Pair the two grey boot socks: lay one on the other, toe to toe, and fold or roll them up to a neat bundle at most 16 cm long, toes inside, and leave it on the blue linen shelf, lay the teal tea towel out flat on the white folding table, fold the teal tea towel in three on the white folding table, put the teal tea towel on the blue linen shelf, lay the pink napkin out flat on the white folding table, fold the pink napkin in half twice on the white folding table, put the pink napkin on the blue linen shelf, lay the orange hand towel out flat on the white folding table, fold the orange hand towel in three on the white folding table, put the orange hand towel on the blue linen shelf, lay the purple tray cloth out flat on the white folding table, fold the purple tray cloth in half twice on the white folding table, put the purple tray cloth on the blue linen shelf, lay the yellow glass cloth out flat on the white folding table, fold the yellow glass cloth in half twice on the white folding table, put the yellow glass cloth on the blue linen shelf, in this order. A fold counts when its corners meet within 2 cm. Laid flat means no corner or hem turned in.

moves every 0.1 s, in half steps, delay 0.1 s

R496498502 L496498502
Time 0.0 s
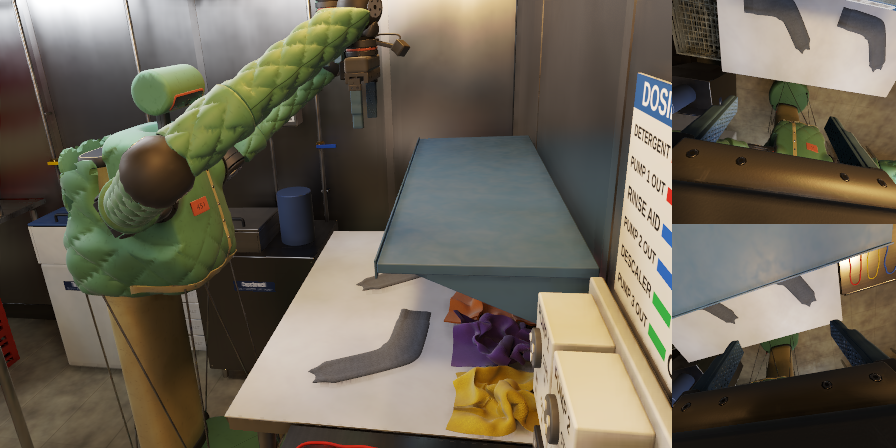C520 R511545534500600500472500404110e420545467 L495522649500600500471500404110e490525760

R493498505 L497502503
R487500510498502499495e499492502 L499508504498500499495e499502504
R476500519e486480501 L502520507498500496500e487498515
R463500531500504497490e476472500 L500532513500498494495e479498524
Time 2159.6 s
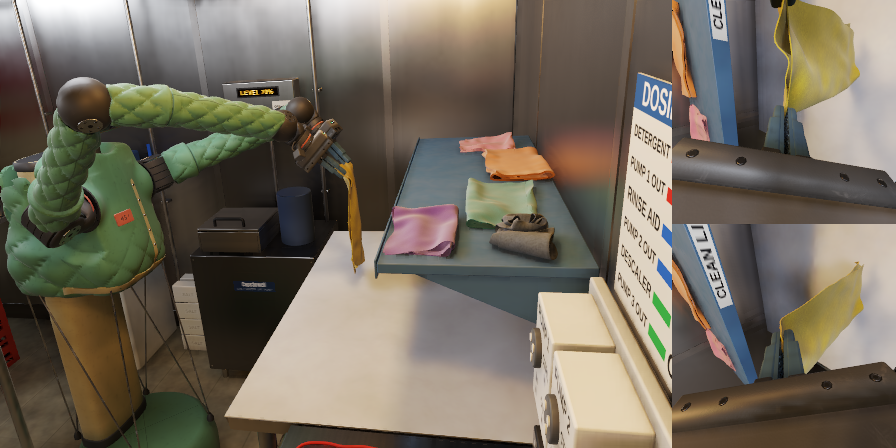C520 R498596625572569503431572497003e358526551 L501595656562571466438571534003e439580795

L496496499
R490498499 L490496499
R480498499 L483496501
R469496502500500503500 L472494505
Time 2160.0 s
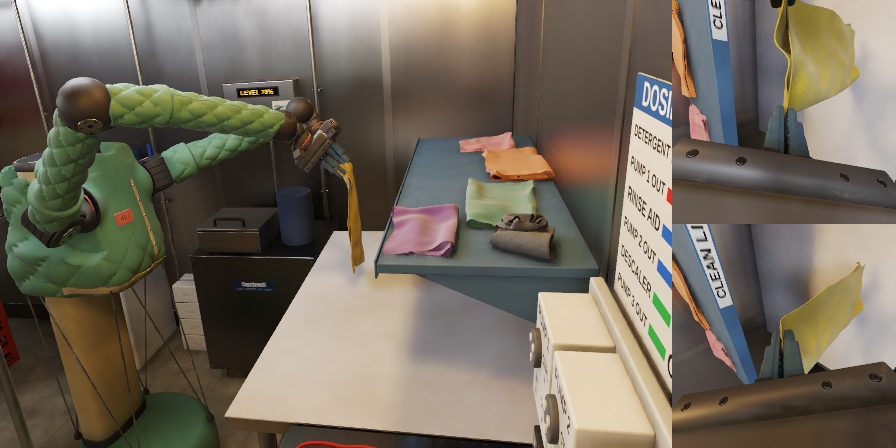C520 R497596626572569503431572497003e358526551 L501595656562571466438571534003e439580795

R461496503 L464494506500500503500
R452498507502500504500 L454496511
R445498509e489500491 L446496514499500504500
R441500513502500504500 L442494516
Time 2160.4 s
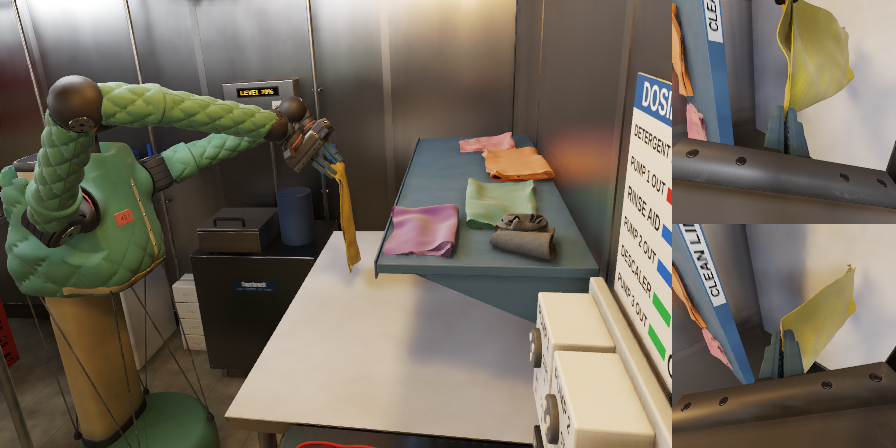C520 R490596627571571503429571498003e354524549 L494595658561571466437570534003e437580798

R441500513503500505500e491498492 L439494516500500503500e491498516
R441500513 L437494515499500504500
R440500512502498504500 L437494515500500506500
R439502513500498506500e488498492 L440498515
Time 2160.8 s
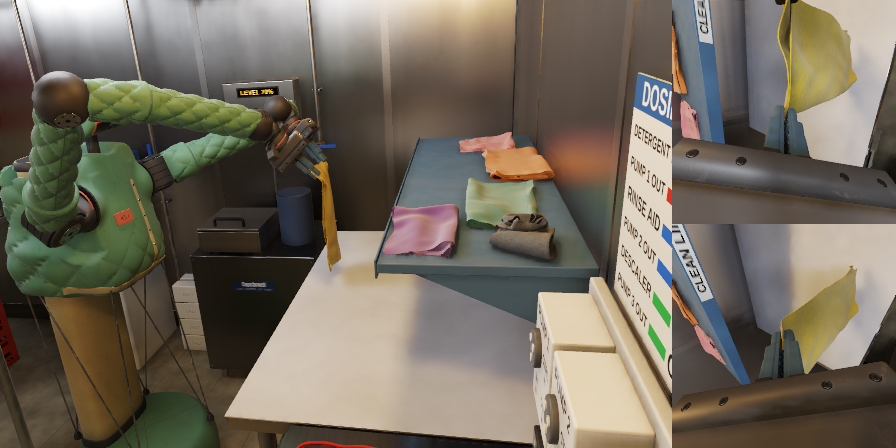C520 R478597630569572504428569499003e348521547 L481594661559572465435569533003e434579803

R441500513500500506500 L443502514500500503500
R440504515502500504500 L442502519502500504500
R435506515502500504500e487496494 L439502519502500504500e490498515
R429510513500500506500 L435504518502500504500
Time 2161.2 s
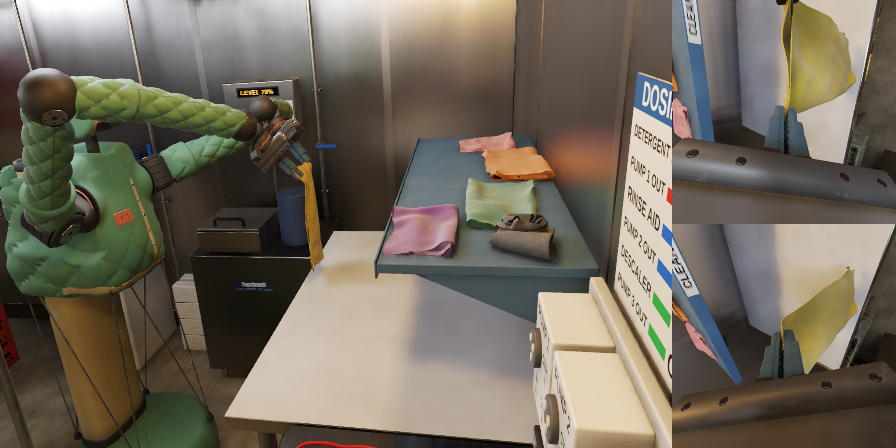C520 R465598633567574505426567499003e342520545 L469595665557574465433567533003e432579807

R429512513500500506500 L432506518500500506500
R433514511500500506500e488498495 L436510516502500504500
R443514509500500506500 L446514514503500505500
R459516507500500506500 L463518513503500505500
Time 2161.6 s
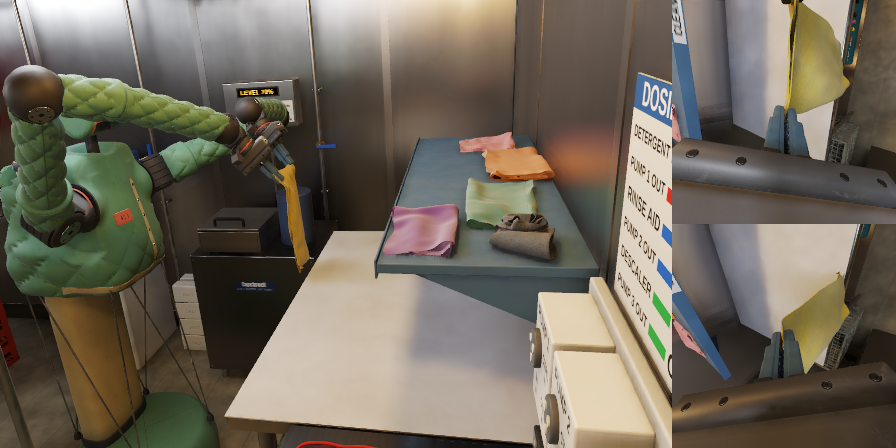C520 R451601637564576506423564499003e336517543 L455597669555576465432565533003e429578811

R475520505500500506500 L479522509503500505500
R486532501500502506500 L490534505502500507500e502514504
R491546498502502507500 L497546503502500507500
R494556495502500507500e534522500 L500556503503500505500
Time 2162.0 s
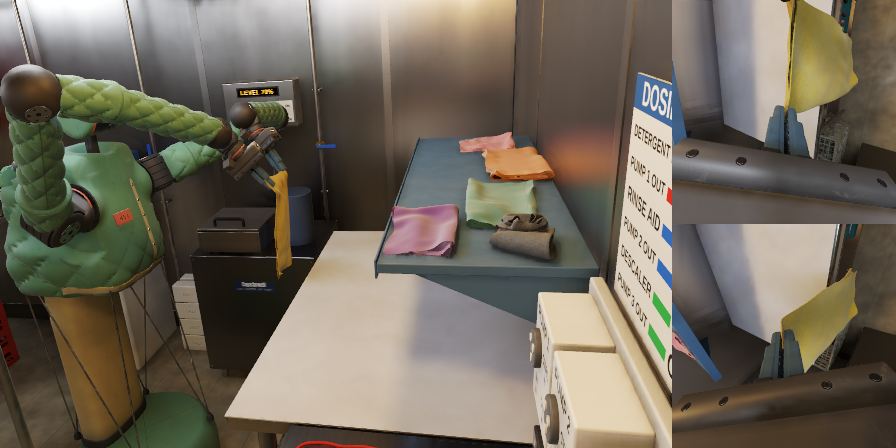C520 R445606638561579506421561500003e337518543 L450603671551579466429561534003e429580813

R497562492500500506500 L499566502503500505500
R497558492500500506500 L500560503502498504500
R497550495500500506500e538524501 L502548504502498504500
R505532494500500506500 L509530502503500505500
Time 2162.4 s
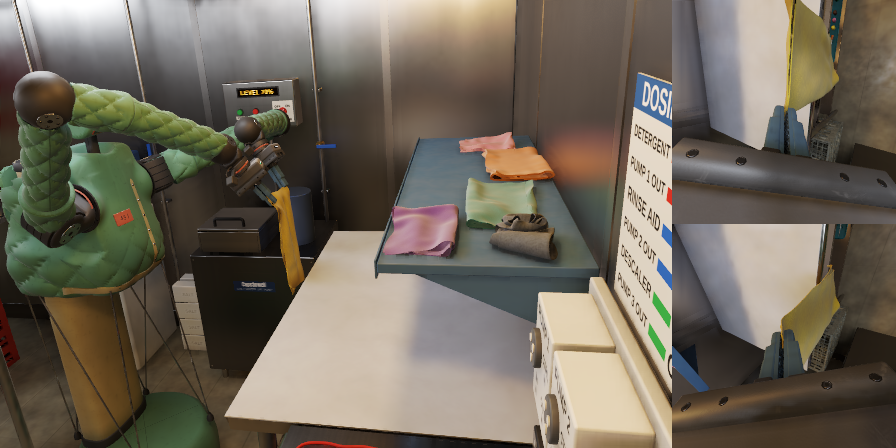C520 R444619638558581508418558501003e342522543 L450616671548581466426558535003e430586813

R516518490500500506500 L518516497503500505500
R534510485500500506500 L535506490502498504500
R552508479500500506500e539524504 L550504485502498504500e514504480
R563508475500502506500 L564506481503500505500
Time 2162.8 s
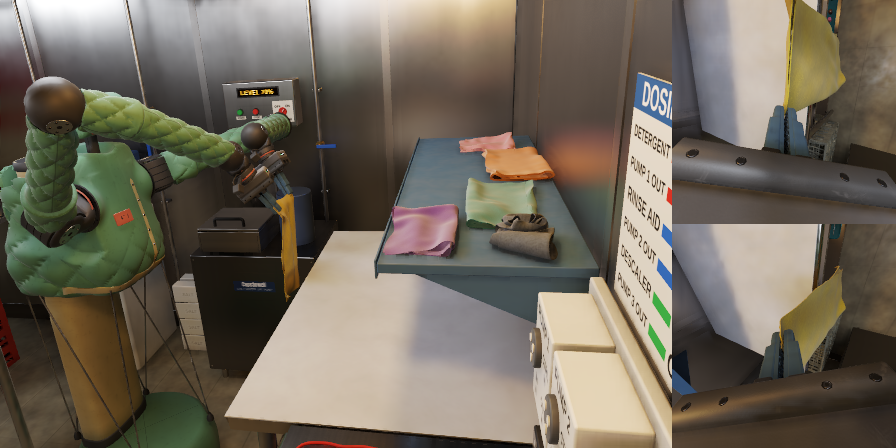C520 R449624637555583509416555501003e347525543 L454621670545583467424555535003e431589812

R566506475499502504500 L567508481
R562508477499500504500 L562508479502500504500
R555508479500500506500e541532504 L557506480502498504500
R549514479502500504500 L551508483502498504500
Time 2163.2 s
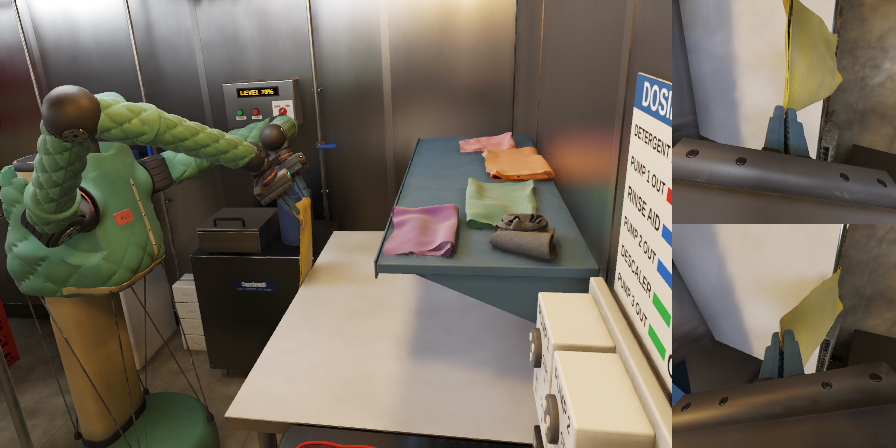C520 R463627633551586509414551501003e354530543 L468624666541585468422551536003e434590808

R548520481502500504500 L550514485502500504500e517508470
R548524481500500506500 L550518485503500505500
R550524482500500506500 L550518485503500505500
R546524484502500507500 L550520485502500507500
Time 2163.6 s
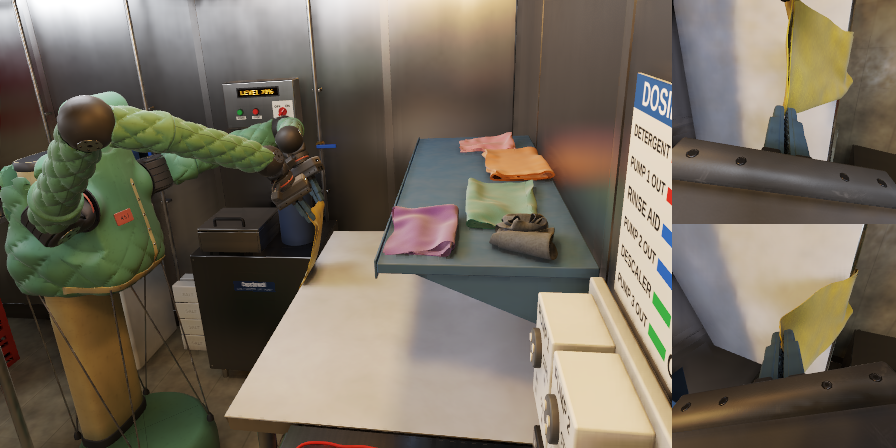C520 R474631630547588510412547502003e361535544 L479627662538587469420547536003e437591803

R541524485502500507500e545542509 L549522486500500506500
R539524486500500506500 L541524485502500504500
R539526486500500506500 L539524486502500504500
R540528484500500506500 L540524484502498507500
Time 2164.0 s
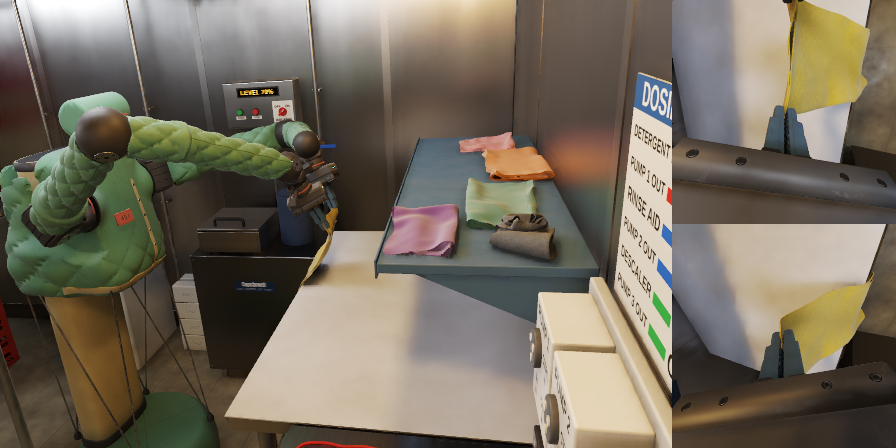C520 R483637627543590511410543502003e368542545 L489633659533589470418543537003e441594798

R540530484502500507500 L541528485502498507500e518516463
R538532483502500507500 L543532487502500504500
R538532483500500506500 L542534488502500504500
R536534486500500506500 L540536487502500507500
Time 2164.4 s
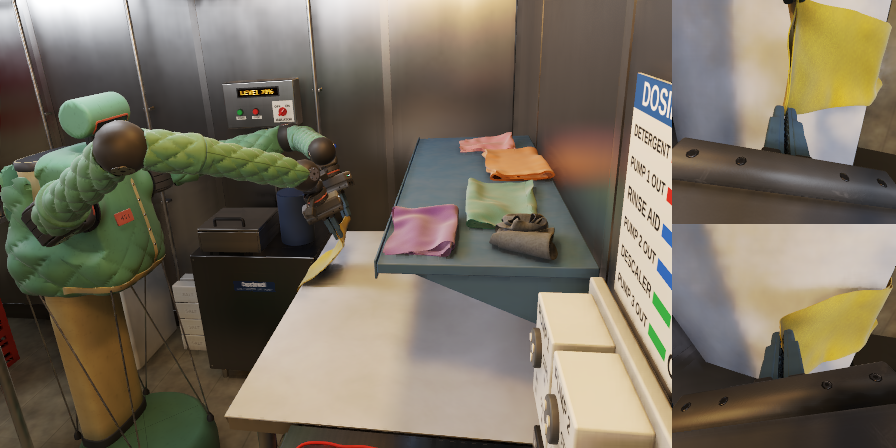C520 R493644624538592512407538503003e375550546 L499639656529591471416538537003e443597792

R534534487500500506500 L537534487502500507500
R533532489502500504500e540548518 L533530489502500504500
R529528488502500504500 L526524491502500504500e513516466
R519516490 L518518494
